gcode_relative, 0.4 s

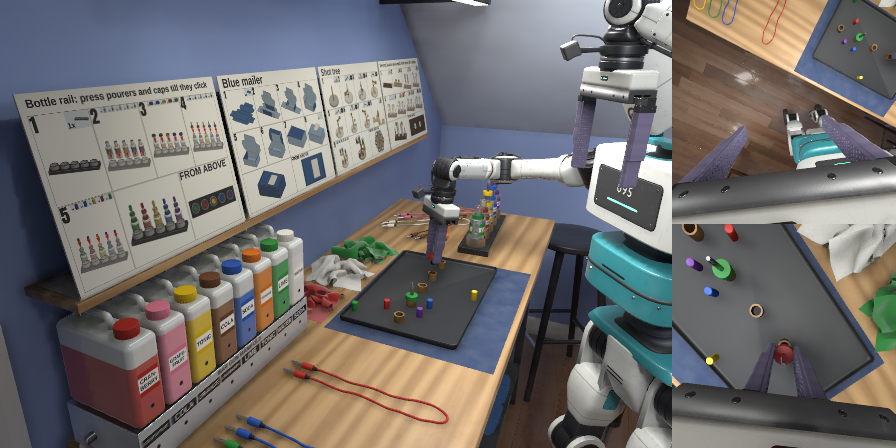R 443 -346 958, 8 2 -100, 17 -99 0, 30. L 331 173 1337, 0 0 -100, 0 -100 0, 128. Base. Camera 886 967 1548, -11 -93 -34, -99 12 0

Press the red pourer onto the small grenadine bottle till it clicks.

T1 G91 G1 X-12.3 Y-12.8 Z7.2 A0.0 B0.1 C-2.5 S21.3
